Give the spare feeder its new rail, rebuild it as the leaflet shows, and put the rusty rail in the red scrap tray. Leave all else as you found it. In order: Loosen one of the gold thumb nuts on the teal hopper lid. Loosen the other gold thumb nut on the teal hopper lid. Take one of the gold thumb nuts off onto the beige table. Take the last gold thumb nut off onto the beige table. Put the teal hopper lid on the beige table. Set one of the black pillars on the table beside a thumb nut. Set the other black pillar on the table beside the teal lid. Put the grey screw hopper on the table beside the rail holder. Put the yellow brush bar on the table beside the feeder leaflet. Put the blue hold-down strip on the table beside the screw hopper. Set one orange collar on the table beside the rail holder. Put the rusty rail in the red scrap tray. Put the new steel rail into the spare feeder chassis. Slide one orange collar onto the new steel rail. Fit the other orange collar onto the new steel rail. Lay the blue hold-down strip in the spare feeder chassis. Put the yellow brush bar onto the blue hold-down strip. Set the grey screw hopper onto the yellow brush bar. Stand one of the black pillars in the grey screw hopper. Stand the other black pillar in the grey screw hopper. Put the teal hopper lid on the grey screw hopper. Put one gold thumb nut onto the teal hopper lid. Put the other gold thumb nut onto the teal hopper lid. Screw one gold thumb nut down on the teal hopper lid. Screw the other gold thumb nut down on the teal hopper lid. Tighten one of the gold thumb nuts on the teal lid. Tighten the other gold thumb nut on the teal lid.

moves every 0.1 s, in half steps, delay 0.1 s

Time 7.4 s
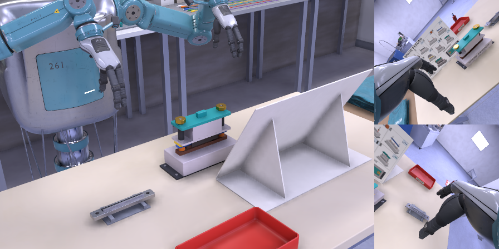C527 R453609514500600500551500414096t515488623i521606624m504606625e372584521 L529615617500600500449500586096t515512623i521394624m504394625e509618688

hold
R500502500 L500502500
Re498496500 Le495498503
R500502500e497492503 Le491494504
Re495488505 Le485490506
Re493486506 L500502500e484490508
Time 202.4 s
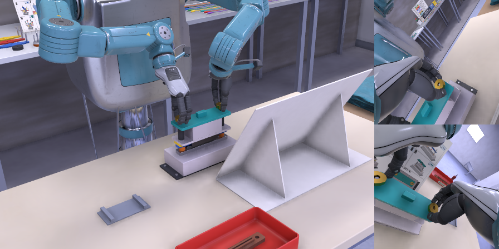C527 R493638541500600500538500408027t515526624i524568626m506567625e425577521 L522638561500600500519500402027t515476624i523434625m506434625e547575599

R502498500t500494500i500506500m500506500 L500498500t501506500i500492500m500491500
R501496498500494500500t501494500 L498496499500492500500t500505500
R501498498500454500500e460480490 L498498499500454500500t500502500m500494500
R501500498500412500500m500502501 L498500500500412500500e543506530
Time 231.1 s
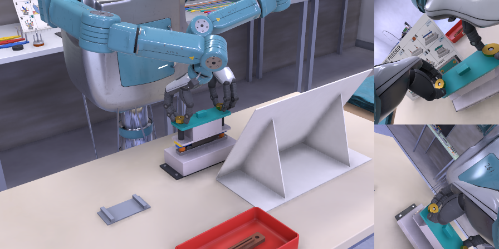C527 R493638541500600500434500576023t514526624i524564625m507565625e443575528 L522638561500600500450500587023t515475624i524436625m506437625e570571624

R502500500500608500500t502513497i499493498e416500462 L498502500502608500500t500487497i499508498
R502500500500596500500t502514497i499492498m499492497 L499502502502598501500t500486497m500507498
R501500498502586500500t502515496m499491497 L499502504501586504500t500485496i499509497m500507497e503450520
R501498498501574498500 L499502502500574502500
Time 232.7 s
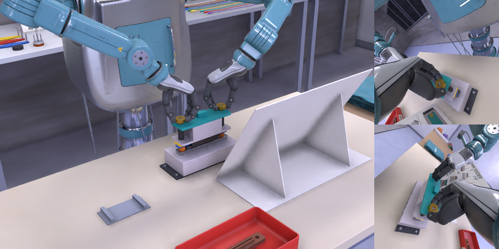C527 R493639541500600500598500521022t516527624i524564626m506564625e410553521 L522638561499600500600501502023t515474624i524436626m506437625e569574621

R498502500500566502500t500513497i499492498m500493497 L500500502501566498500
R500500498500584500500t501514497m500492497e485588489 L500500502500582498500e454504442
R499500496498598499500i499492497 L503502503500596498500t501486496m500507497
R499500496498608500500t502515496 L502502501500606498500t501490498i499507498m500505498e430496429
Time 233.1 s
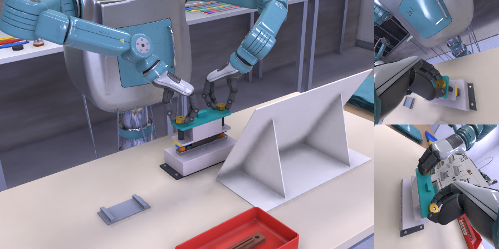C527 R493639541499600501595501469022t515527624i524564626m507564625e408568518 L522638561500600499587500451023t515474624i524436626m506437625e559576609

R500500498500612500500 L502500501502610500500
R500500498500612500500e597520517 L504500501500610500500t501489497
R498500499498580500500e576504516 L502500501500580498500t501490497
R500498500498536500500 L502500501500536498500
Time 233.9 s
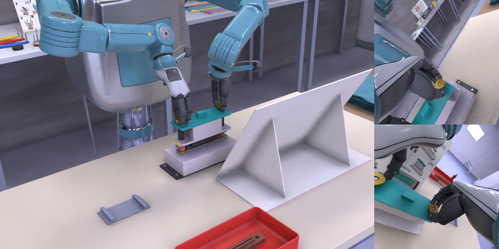C527 R493639541500600500537500407023t515526624i524564625m506564625e427573521 L522639561500600500519500402023t514475624i524437625m506437625e547575599

Rt500499500i501500500m501500500 Lt500501500i500499500m500499500
Ri501501500m501501500 Lt500501500i500499500
R500500500t500499500i500502500m500502500 Lt500502500i500498500m500498500
Rt500499500i500502500m500503500 Lt500502500i500498500m500498500
R500500500500498500500t500497500i500504500m500504500 L500500500500498500500t500504500i500496500m500496500
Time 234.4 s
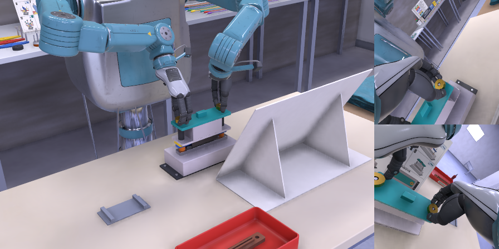C527 R493639541500600500538500407027t515524625i525565625m507566625e426573521 L522639561500600500519500402027t514477624i524435626m506435626e547575599

R500500500500466500500t500493500i500507500m500508500 L500500500500466500500t501506500i500492500m500490499
R500500500500422500500t500495500i499507500e432478484 L498500499500422500500t501503500m500492500e536504528
R500500500500396500500t500498500 L498500499500396500500t501501500
R499500502500388500500t500501500e411472492 L500500500500388500500m500499500e566502557
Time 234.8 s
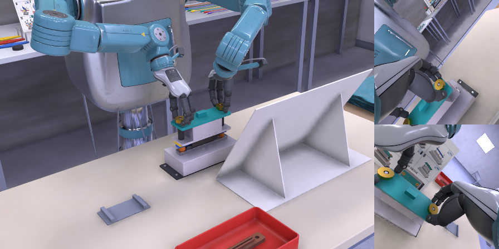C527 R493639541499600500569500427039t515518625i524572625m507573625e415569519 L522639561501600500553500415040t515481624i524427626m506426625e554576604

R499500502500396500500 L500500500500396500500t500499500
R500500500502410500500e463456501 L500500500499410502500
R500500500502420500500e493442506 L498502500499420502500e551494561
R500498500501432498500 L500500500500432502500
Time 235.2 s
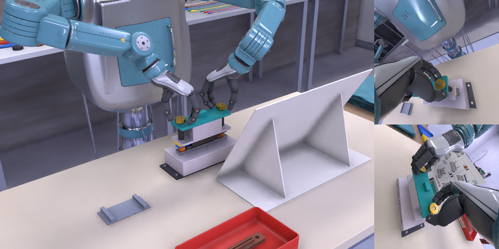C527 R493639541499600500600501491039t515520625i524574625m507574625e407560519 L522639561501600500596499472039t515480624i524426626m506426625e566575617

R501496498501444498500 L500498500500444502500
R501500496500450500500e506508499 L500500500498450500500
R501500498498452500500 L500500500498452500500
R498502500500446500500 L500500500500448500500
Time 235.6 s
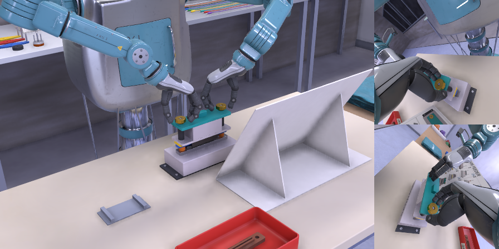C527 R493639541499600500595501532039t515520625i524574625m507574625e408560519 L522639561500600500599500514039t515480624i524426626m506426625e571573626

R500502500500434500500 L500500500500434500500e520468538
R500500502500422500500 L502500500500422500500e511440528
R501498504502424500500 L502500500500426500500
R500498502502438500500 L500498500498440500500
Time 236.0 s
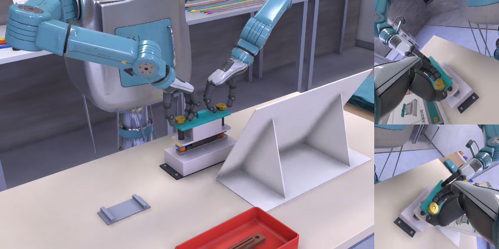C527 R493638541500600500568500574039t515520625i524574625m507574625e412571519 L522639561501600500580499560039t515480624i524426626m506426625e574562632

R498502500500450500500 L498500500500450500500
R500502498498454500500e539506507 L498500500500454502500e486458493
R500502500498454500500 L498500500500454502500e504500507
R500500500498444500500 L498500500500444500500
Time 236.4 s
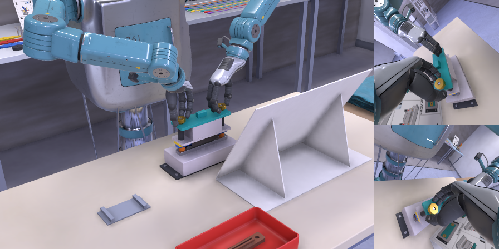C527 R493639541500600500535500594039t515520625i524574625m507574625e420574520 L522639561500600500553500585039t515480624i524426626m506426625e572555631

R500500502500426500500 L502500500500424500500e521594519
R500500500500412500500 L503498497498410499500
R500502500498400500500e587500534 L508498498498396499500
R500502500498392500500 L501498498498390499500
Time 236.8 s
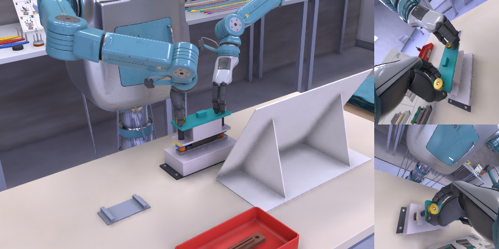C527 R493639541500600501479499598039t515520625i524574625m507574625e436576525 L522639561500600501498499600039t515480624i524426626m506426625e574570630

R500500498498388500500e579490542 L500500498500388498500e454530417
R500500500498398500500 L500500500500398498500e448516418
R500500498496438501500 L500500500500438498500
R500500498498478500500 L498500500501478498500e484496477
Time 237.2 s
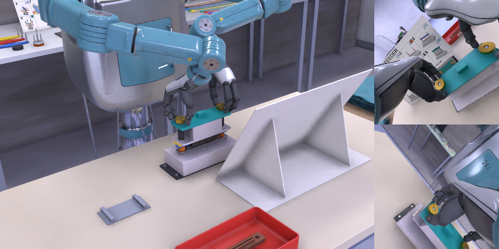C527 R493639541500600501418500557039t515520625i524574625m507574625e448574532 L522638561499600499430500572039t515480624i524426626m506426625e565574616

R500500500
hold
Rt500504500i500497500m499497500 L500500500500500500500t500497500i500504500m500503500
Rt500506500i500496500m499495500 Lt500495500i500505500m500505500
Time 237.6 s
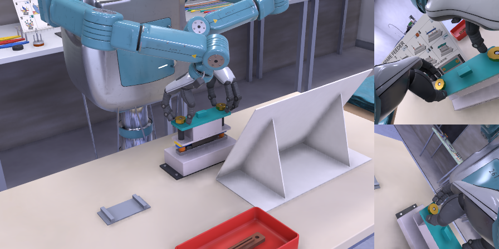C527 R493638541500600500416500553038t515520625i524573625m507574625e449574532 L522638561500600500427500569038t515480624i524427626m506426625e565574615

Ri500496500 Li500505500
Rt500505500i500496500m500495500 Lt500496500i500506500m501505500
Rt499500500i500496500m500495500 Lt500497500i500506500m501505500
Ri500496500m500495500 Lt500502500i500506500m500505500
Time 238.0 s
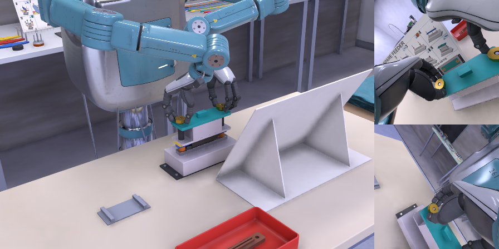C527 R493639541500600500416500554028t515525625i524568625m506567625e449574532 L522638561500600500427500569027t515476624i524434626m507433625e565574615

Rt500499500i500496500m500495500 Lt500502500i500506500m500505500
Ri500496500m501500500 Li500501499m500505500
Ri500496500 Lm500505500
Rt500503499i500499500m500498499 Lt500495499i499504499m500501499
Rt501510498i499497499m499494498 Lt501489498i499508499m499504498
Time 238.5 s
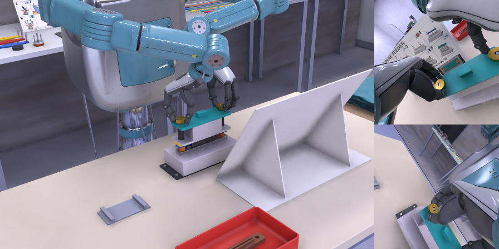C527 R493638541500600500416500554026t515524625i524564626m507566626e449574532 L522638561500600500427500569026t515478624i524436625m507437626e565574615

Rt501513497i499496498m499493498 Lt501483497i498510498m499506497
R500500500500510500500i499495498 L498502500500510500500t501487497
R500500500500550500500m500493498 L500502500500550502500t501491498i499507498m500505498
R500500500500592500500e451508469 L500502500502592501500t501490498i499508498e547476571
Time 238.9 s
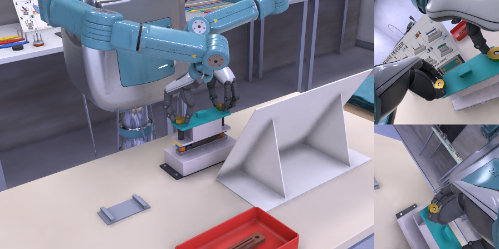C527 R493639541500600500420500560023t515526624i524564625m506565625e447575531 L522638560500600500432500574023t515475624i524437626m506437625e567573619

R502500500500610500500t501513497i499494499 L499502502500610500500t501488497i499509497
R502500500500610500500t501514497m500492497e417502459 L499502502500610500500t501487497m500506498e536470575
R502500500500600500500t501515496i499493498m500491496 L499502502500600502500t501486497i498510497
R500500498502588500500e421494473 L499504502500588502500e506450523
